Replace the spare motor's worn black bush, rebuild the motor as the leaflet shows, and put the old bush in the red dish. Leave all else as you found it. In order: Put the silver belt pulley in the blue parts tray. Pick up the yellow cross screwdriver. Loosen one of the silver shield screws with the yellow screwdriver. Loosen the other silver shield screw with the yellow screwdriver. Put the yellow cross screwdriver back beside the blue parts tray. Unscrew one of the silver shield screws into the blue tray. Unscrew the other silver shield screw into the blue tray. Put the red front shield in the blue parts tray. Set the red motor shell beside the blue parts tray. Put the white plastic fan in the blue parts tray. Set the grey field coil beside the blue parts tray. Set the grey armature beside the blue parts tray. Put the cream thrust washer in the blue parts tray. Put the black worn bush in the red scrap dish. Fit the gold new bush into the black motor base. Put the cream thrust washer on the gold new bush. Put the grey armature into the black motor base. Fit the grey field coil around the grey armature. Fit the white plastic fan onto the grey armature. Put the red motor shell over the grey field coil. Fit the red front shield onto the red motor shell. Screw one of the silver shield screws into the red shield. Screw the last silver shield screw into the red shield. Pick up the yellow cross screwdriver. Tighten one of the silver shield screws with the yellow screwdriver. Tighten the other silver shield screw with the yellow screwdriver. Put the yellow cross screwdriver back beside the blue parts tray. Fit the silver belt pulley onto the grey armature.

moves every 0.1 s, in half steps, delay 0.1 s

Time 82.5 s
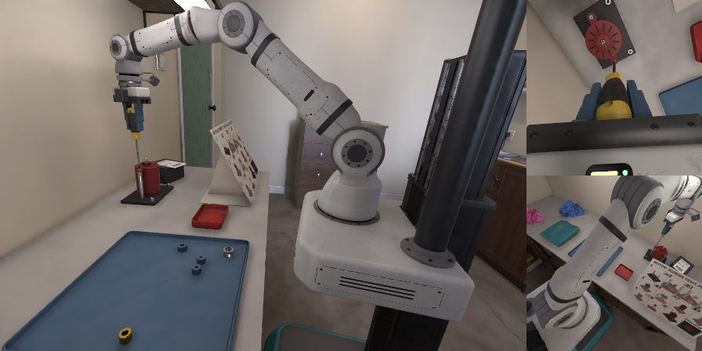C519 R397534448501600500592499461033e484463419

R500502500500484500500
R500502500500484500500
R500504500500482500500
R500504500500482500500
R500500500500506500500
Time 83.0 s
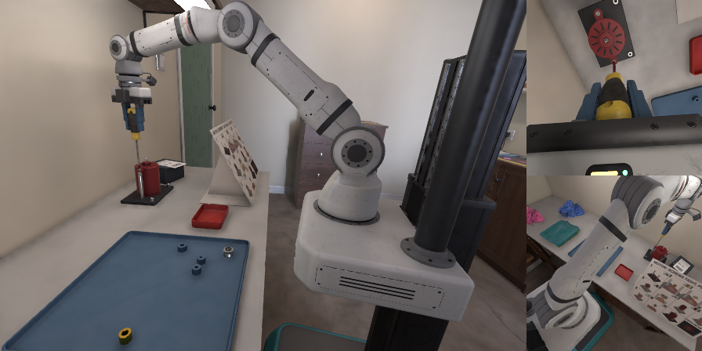C519 R397534448501600500597499476033e484463419

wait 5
R500502500
hold
R500504500
hold
hold
hold
R500506500
hold
R500504500
hold
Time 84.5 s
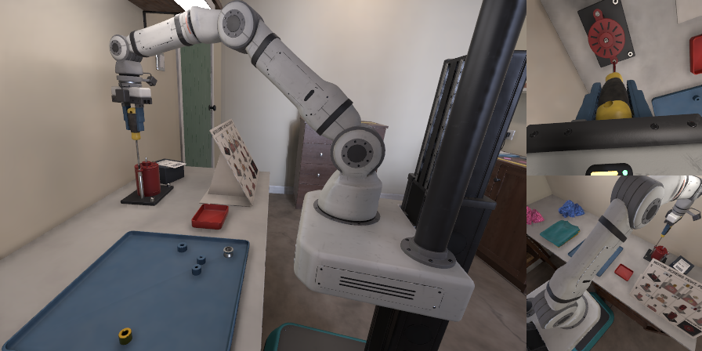C519 R397534448501600500596499472033e484463419

hold
R500506500
hold
R500508500
hold
R500510500500492500500
R500510500500478500500
R500510500500466500500
R498508500500462498500
R498510500500462498500
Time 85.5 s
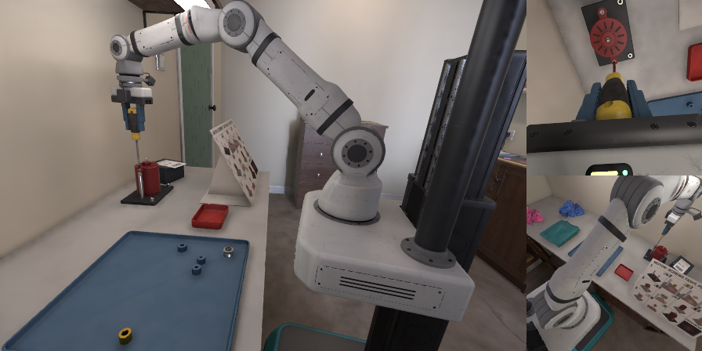C519 R398534448500600501599500487033e484463419

R500510500500462500500
R500510500500460500500
R500508500500460500500
R498510500500462498500
R500510500500462500500
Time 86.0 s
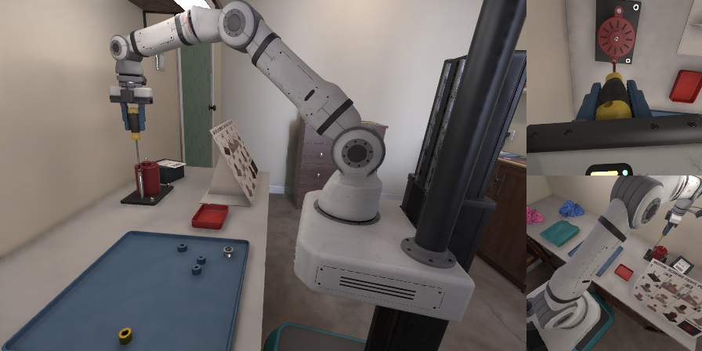C519 R398534448500600501598499521033e484463419

R500510500500460500500
R500510500500460500500
R498510500500462498500
R498510500500462498500
R498510500500460498500
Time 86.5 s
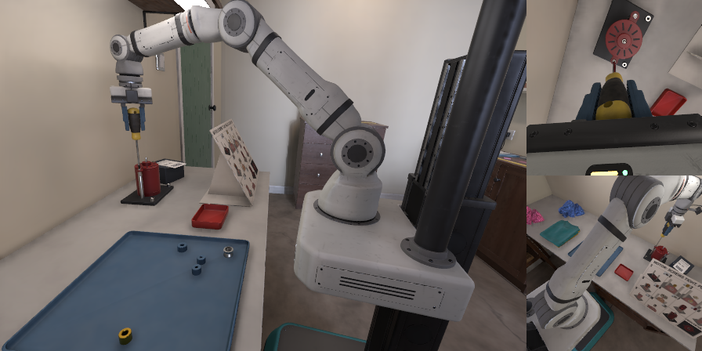C519 R398534448500600501586499552033e484463419

R500510500500460500500
R500510500500460500500
R500510502498462500500
R498508502498462498500
R500510500500462500500
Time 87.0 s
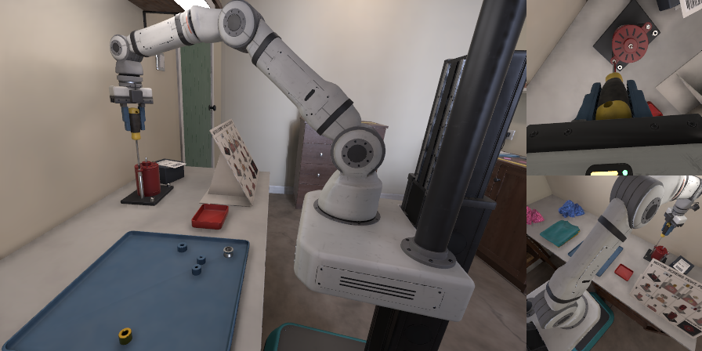C519 R398534449500600501564500577033e484463419

R500510500500460500500
R500510500500460500500
R498510500500460498500
R500510500500462500500
R500510500500462500500
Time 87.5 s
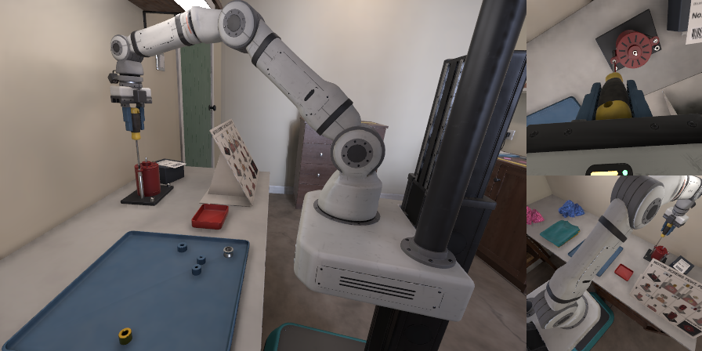C519 R398534449500600501534499594033e485463419

R500510500500462500500
R498510500500460498500
R498510500500460498500
R500510500500460500500
R500510500500462500500
